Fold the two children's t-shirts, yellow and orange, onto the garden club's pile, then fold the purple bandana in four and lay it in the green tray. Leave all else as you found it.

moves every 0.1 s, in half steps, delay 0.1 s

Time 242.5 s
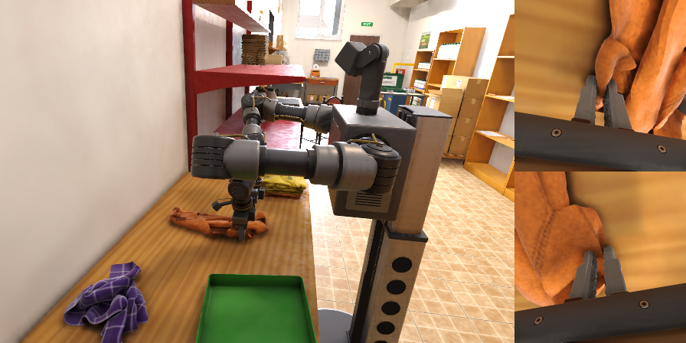C522 R503656516498599486513514598011e501557579 L495655483503598518513482598011e479560417

hold
L498502502500500500500
hold
L500500500
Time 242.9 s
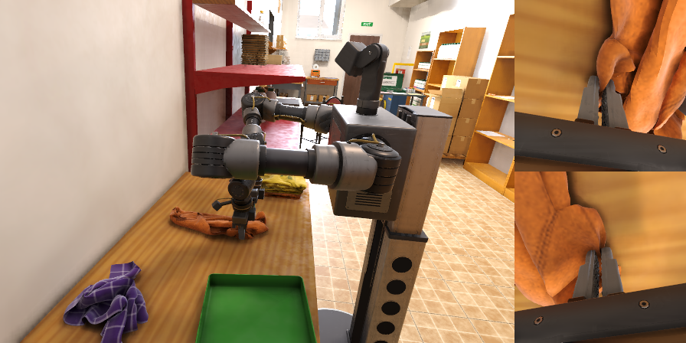C522 R503656516498599486513514598006e501557579 L495655483503598517513483598006e479560418

R500504502500500500509
R500504502500500500490 L500500500500500500495
hold
hold
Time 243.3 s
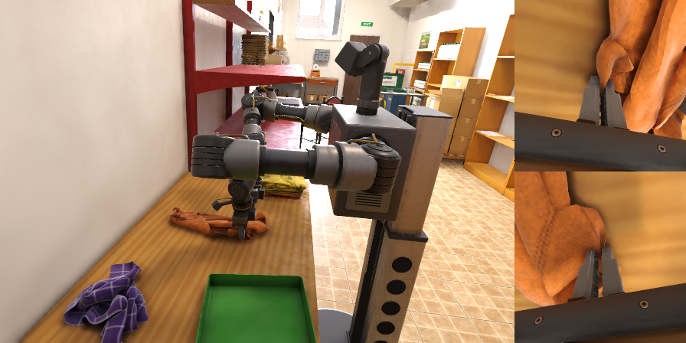C522 R503656516498599486513514598004e501557579 L495655483502598518513482598004e479560418

hold
hold
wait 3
R501498504 L500494498
R501490506 L499484496
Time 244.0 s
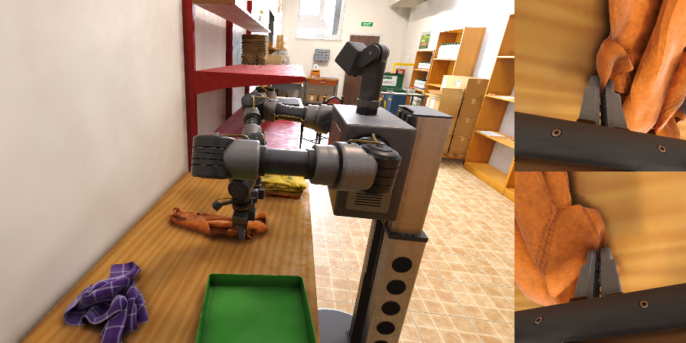C522 R503655516498599486513514598004e501557579 L495655483503598518513482598004e479560418

R501476510 L499470490
R500462514 L498462482
R503460524 L498464468
R506470531e517470532 L496474454
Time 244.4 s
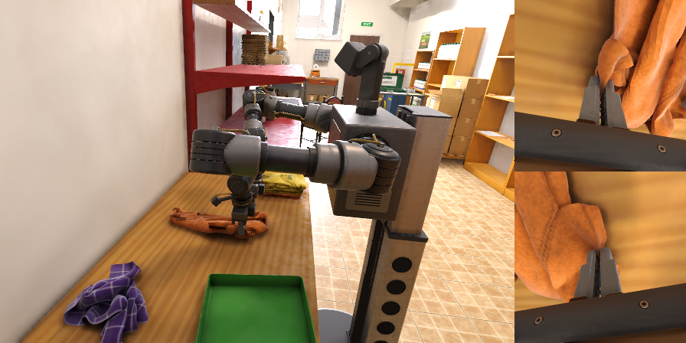C522 R503650518498599486513514598004e502554581 L495649480502598518513482598004e479556415

R508482539498500500500e520480544 L495482448
R506488546 L494488444
R507494550498500498500 L496494444
R509498551498500498500 L498502442e514494441
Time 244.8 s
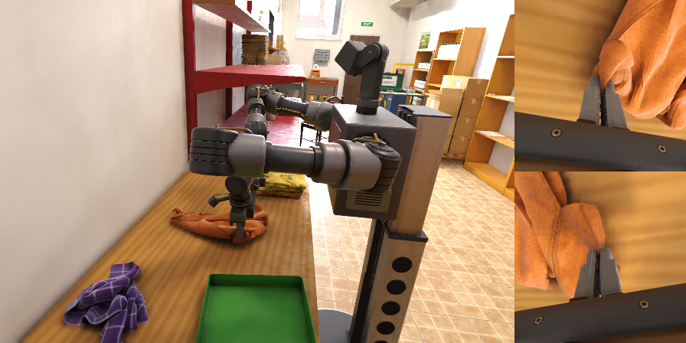C522 R504647526498599485513515598004e506549589 L494646470503598518513482598004e481552405

R509502551 L496506442
R507508551498502500500 L494510444
R507510548498500500500 L495512450
R506512542498500500500 L496514458
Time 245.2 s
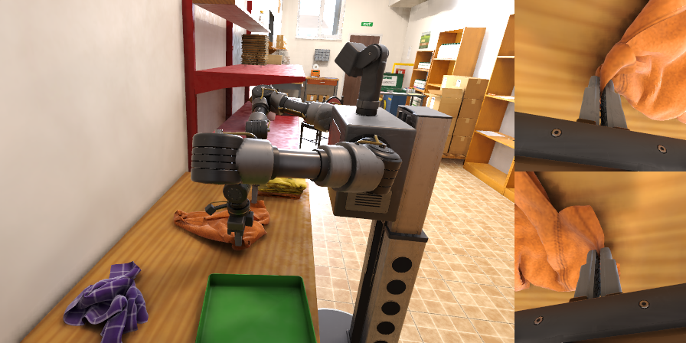C522 R506647536498599484514516598004e512550600 L493647459503598518513482598004e484552393

R506510531 L498512470
R505508522 L499510480
L501506490
R501502504
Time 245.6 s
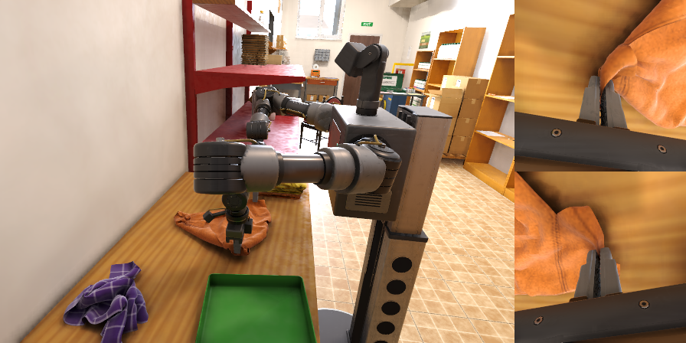C522 R507649542498599483513517598004e516552607 L493649453503598517513482598004e486554386

hold
hold
L500500500
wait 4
R500508502 L499508496
R501516504e498506500 L499518492
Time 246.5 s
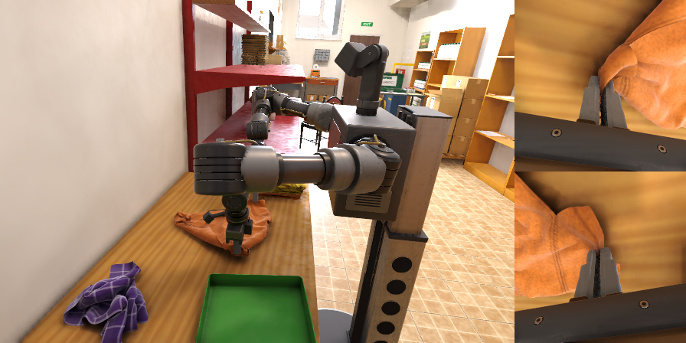C522 R507649542498599483513517598004e517553607 L493649453503598517513482598004e486555386

R501518506 L499520490
R501514504 L499516492500500500522
R502510502
R502504502 L500502498
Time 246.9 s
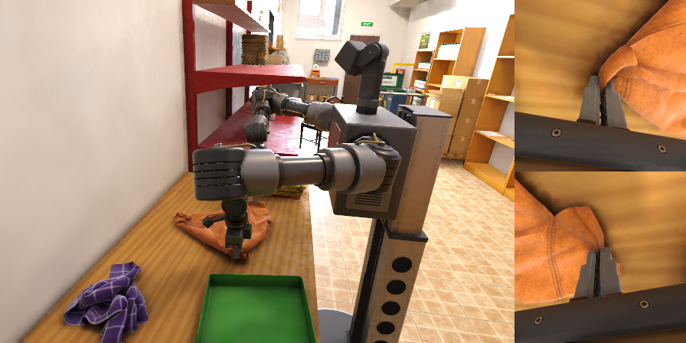C522 R507652543498599483513517598004e516554608 L492653452503598517513482598007e486557385

hold
L500500500
hold
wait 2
L500486498498500500500
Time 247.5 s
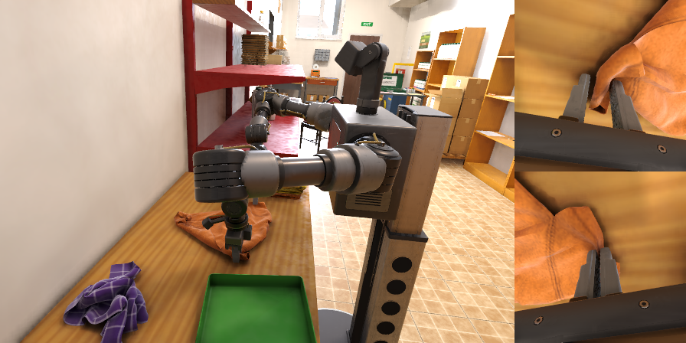C522 R507653543498599483513517598004e516555608 L492653451503598517513482598026e486558385

L499470494496496501500
L497448492494490501500
L495438495492484499500
L487440506492474497500
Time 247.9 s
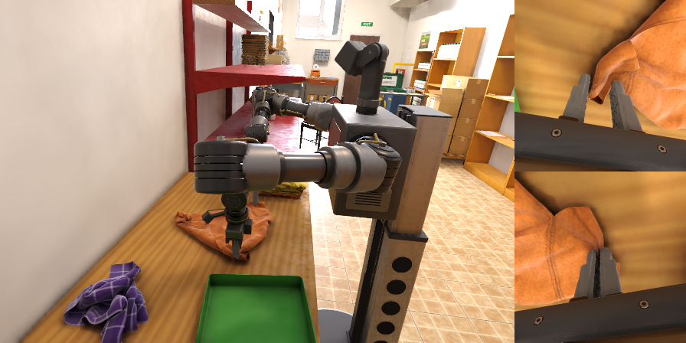C522 R507653543498599483513517598004e516555608 L492646450502599515509485599026e486553385

L478454519491466495500
L470466530493462495500e492464546
L465474535494462497510
L465480537495460497500
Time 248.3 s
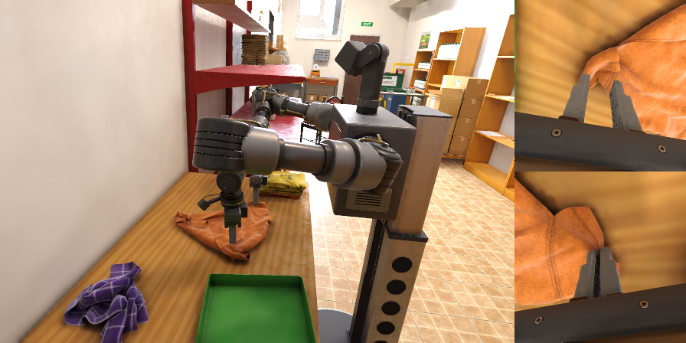C522 R507653543498599483513517598004e516555608 L487637454502599510486490599026e486545390

L465484539495460497500
L463488540497460496500
L463490538498462498500
L463492538496460499500
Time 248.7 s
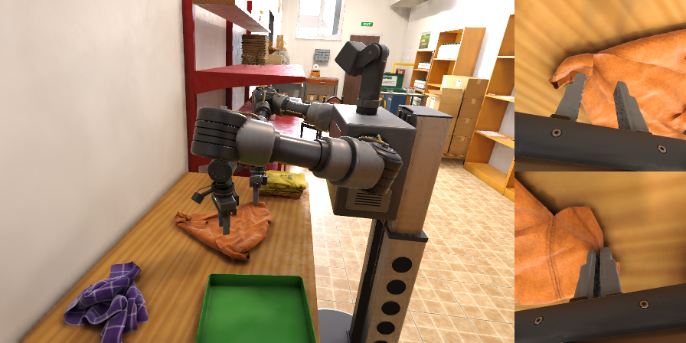C522 R507653543498599483513517598004e516555608 L480634462502600508460493591036e484542399

L463492538496460499500
L463496540498460498500
L465498539498462498500
L469500541496462499500
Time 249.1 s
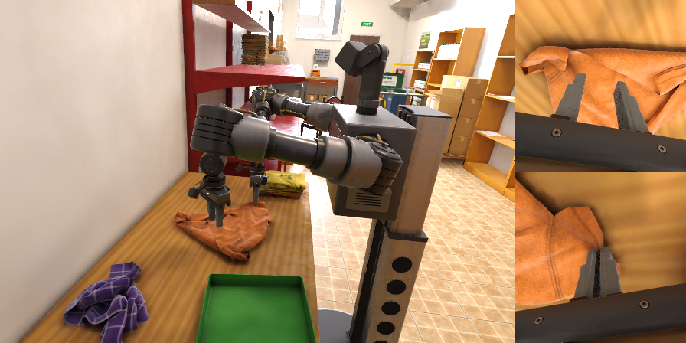C522 R507653543498599483513517598004e516555608 L473633469501600506436496577036e482542408

L471500540496460499500e495502553
L471500540496460501500e497502553
L467500539496460501500e499502549
L467502541496460501500
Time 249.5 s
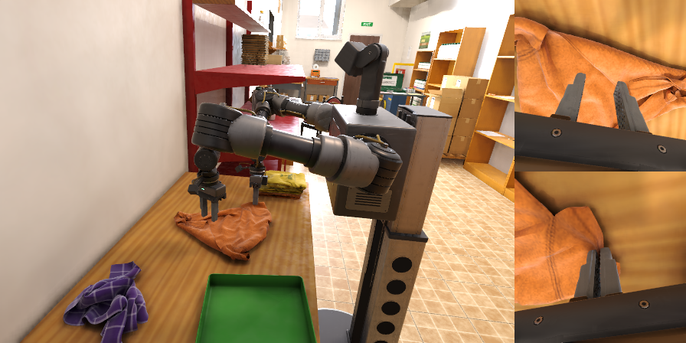C522 R507653543498599483513517598004e516555608 L467633477501600503418499558036e481543418

L467502541498460500500
L470504545498460500500e502506558
L470506543498462500500e507496562
L471508540496466501500
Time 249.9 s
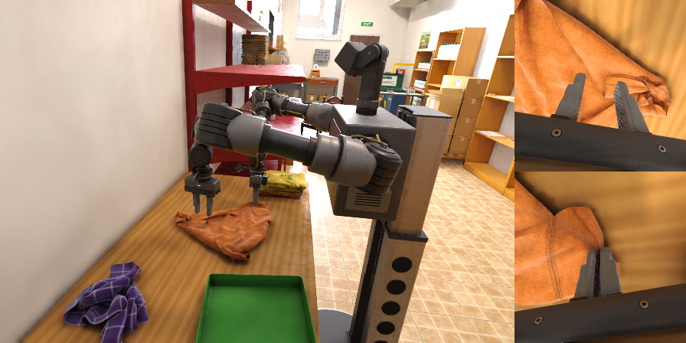C522 R507653543498599483513517598004e517555608 L461634485501600502406500533036e481545429

L475508536498470500500
L482506527498478500500
L488506516500484502500
L495502507
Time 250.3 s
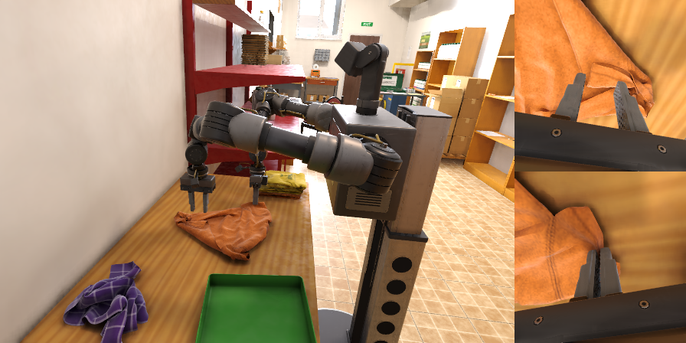C522 R507653543498599483513517598004e517555608 L456635492501600500401501515036e482546439

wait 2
L500500500
hold
L500506500
L500514502
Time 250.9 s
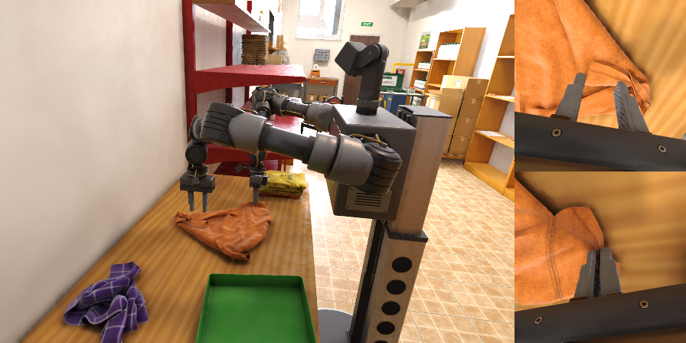C522 R507653543498599483513517598004e517555608 L456636492500600500401500513036e482546440

L503528506
L505544509
L507552509
L507548505
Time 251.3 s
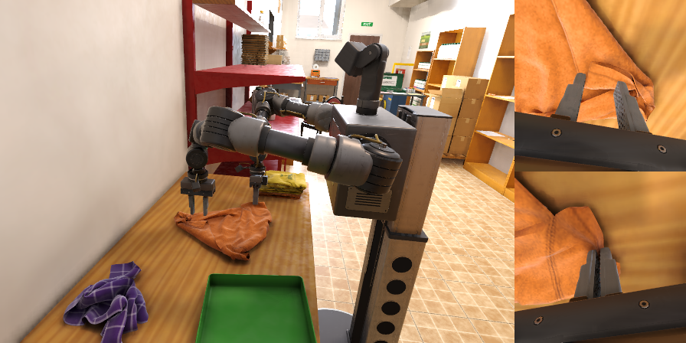C522 R507653543498599483513517598004e517555608 L456641493500600500401500513036e482550442

L504538501
L502528500500500500500
L500522500
L500518500
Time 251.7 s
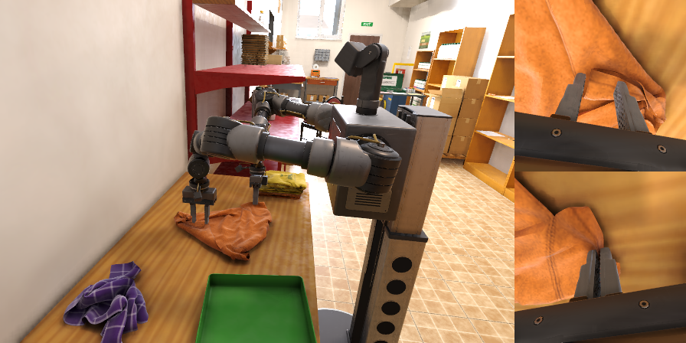C522 R507653543498599483513517598004e517555608 L457649494500600500401500513036e482556443

L500518500
L502518500
L502518500
L500514500
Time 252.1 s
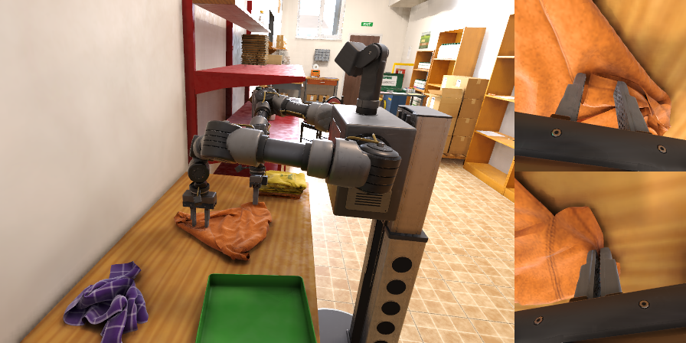C522 R507653543498599483513517598004e517555608 L457652494500600500401500513036e481558443

L500510500
hold
hold
hold
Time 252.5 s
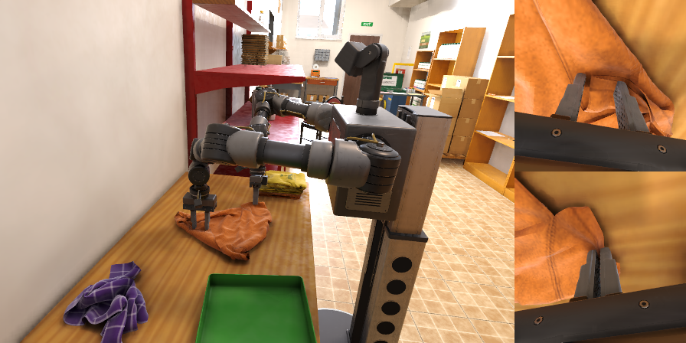C522 R507653543498599483513517598004e517555608 L457655494500600500401500513036e481560444

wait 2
L502502500500500500494
L504502497500500500490
L504502497500500500490
L504500497500500500490
L504500499500500500490
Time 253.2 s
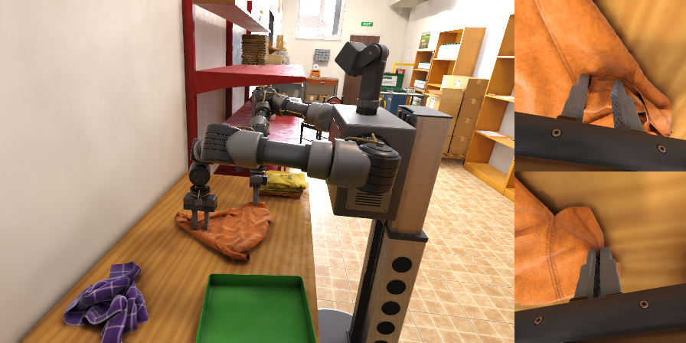C522 R507653543498599483513517598004e517555608 L457655494500600500401500513026e481560443

L504500499500500498490
L504502499500500498493
L504500499500500500492
L506500499500500500497
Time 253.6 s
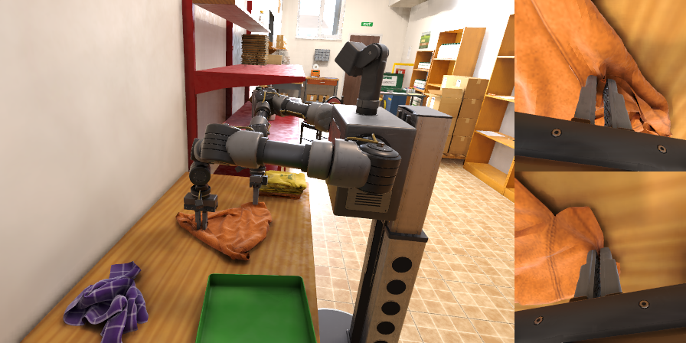C522 R507653543498599483513517598004e517555608 L458655494500600500401500513010e481560443

hold
L504502499
L504502499
hold
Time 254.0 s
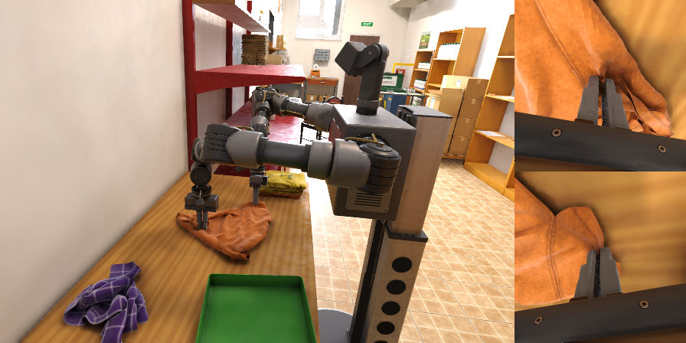C522 R507653543498599483513517598004e517555608 L459655494500600500401500513007e481560443

hold
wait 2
L500492498500502500500
L500482498500504500500e499480496
L497466496500510500500e502468498
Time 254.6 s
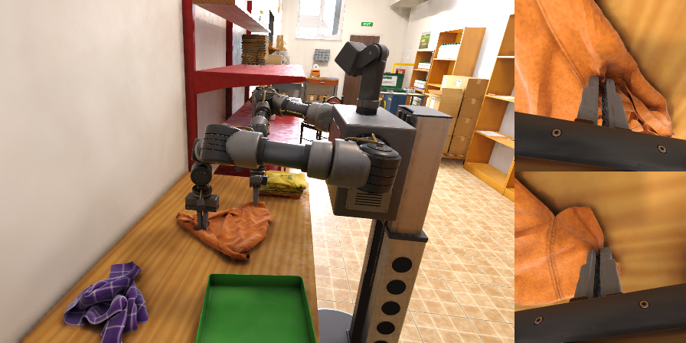C522 R507653543498599483513517598004e517555608 L459654494500600500401500514007e481560442

L493456495500516500500
L489450491500524500500
L482450488500532500500
L480456485500536500500
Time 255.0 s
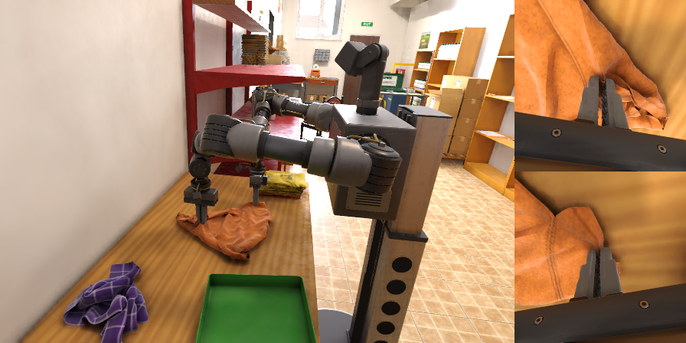C522 R507653543498599483513517598004e516555608 L458647493500600500403500524006e481553441

L477464483500538500500
L477470481500540500500
L477476481500540500500
L479480481500538500500
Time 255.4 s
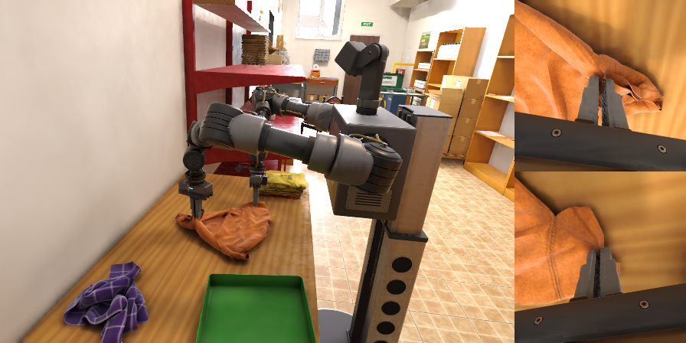C522 R507653543498599483513517598004e517555608 L454639489500600500412500548006e482546439

L477484479500538500500
L477490481500538500500
L477496479500540500500
L479498481500540500500
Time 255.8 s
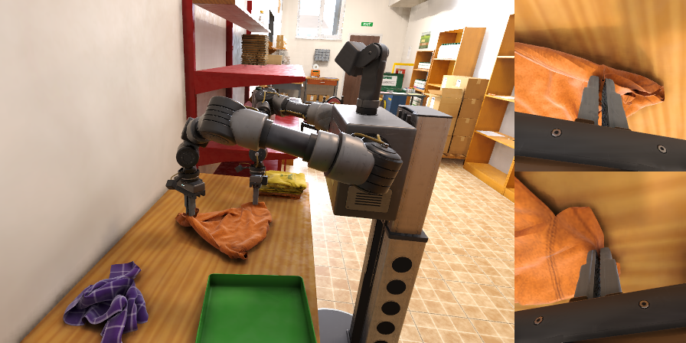C522 R507653543498599483513517598004e517555608 L449636485500600500428500569006e483543438

L477498479500538502500e504484497
L477500479500538502500e503486495
L477500479501538504500e499496492
L477502479501540504500e496506484
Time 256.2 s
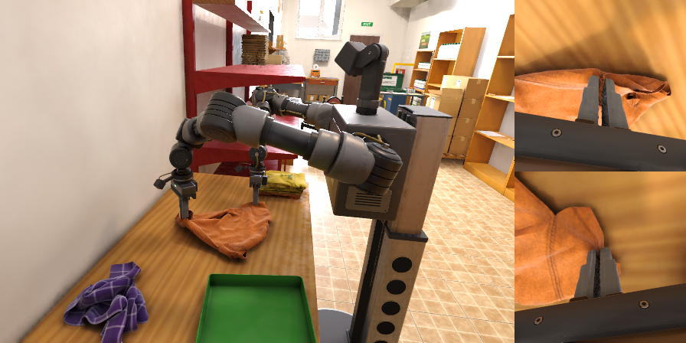C522 R507653543498599483513517598004e517555608 L445636481500600500448500586006e483541438

L477506479501540504500e494514483
L479510479499538504500e494516485
L479512479499538506500e496510482
L477512477499538506500e496512482
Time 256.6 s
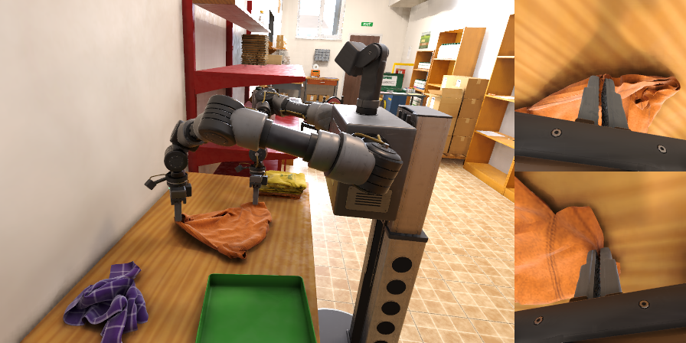C522 R507653543498599483513517598004e517555608 L440637477498600501473499596006e482543435

L479516477499538506500e494518483
L479518479499534506500
L481518482499530506500
L486512488499522504500e497514490
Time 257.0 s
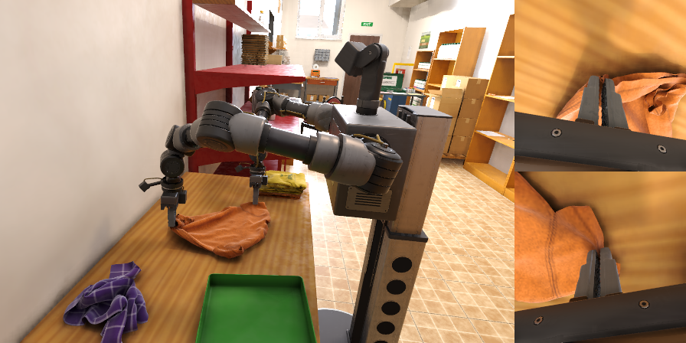C522 R507653543498599483513517598004e517555608 L436640473494600501498499600006e481545432

L491508491498514502500e497516490
L495504497500506502500
L498502498
hold
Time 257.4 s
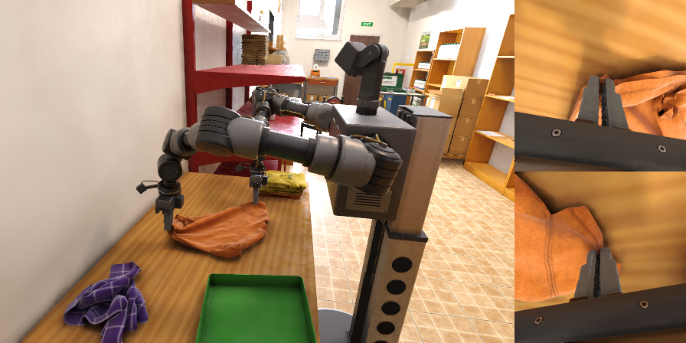C522 R507653543498599483513517598004e517555608 L434642471492600501509500600006e480548430

hold
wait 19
R500500500500500500522
hold
hold
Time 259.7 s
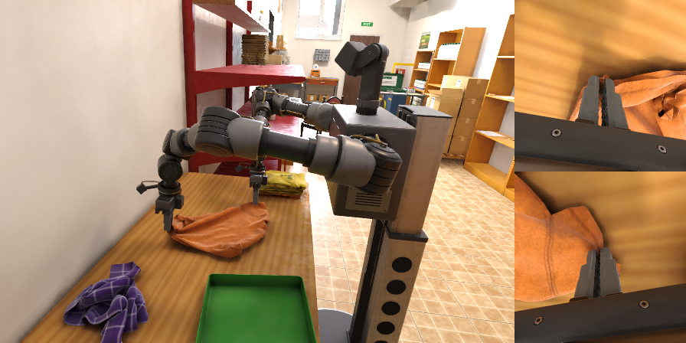C522 R507653543498599483513517598004e517555608 L434642471491600501509499600006e480548430

hold
hold
hold
R500498500
R500488500
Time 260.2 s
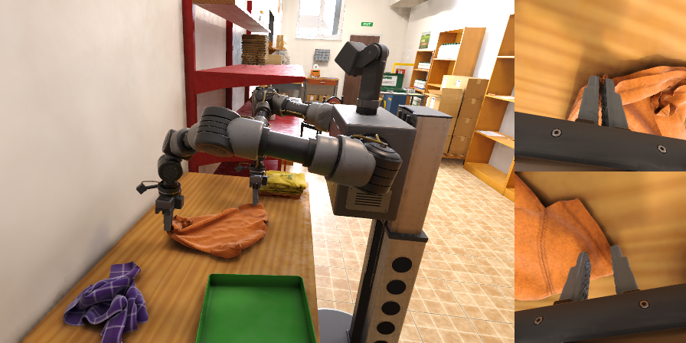C522 R507653543498599483513517598026e517555608 L434642471491600501509499600006e480548430

R500474502500502500500 L500498498502502500500
R499454504500508500500 L499498496506502499500
R497440505500516498500 L499498494510500499500
R484440498497526496500 L501500494510500499500
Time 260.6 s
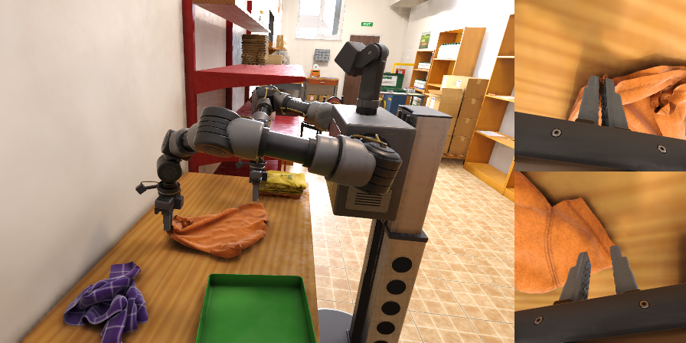C522 R507647544497598483517517597026e518551609 L434642471492600504510497599006e480548428

R468450488497534494507 L501500492508500499500
R453464480497538492500 L499500494506500499500
R446472477497538492515e484478470 L497500494506500499500
R442480474497538492500e482480470 L499500494506500499500
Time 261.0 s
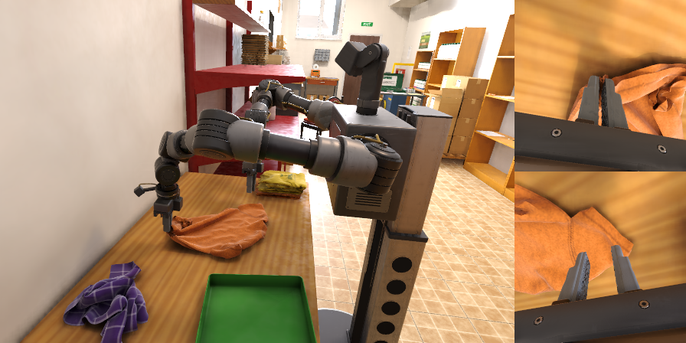C522 R500638541497598482538518591035e519544608 L434642470492599509510492599006e480548423

R442482474497538492500e479490467 L499498494
R442486472497540492500e480496471 L499498496504500499500
R440488472497540492500 L499498496
R442490472497538492500 L499500496504500499500
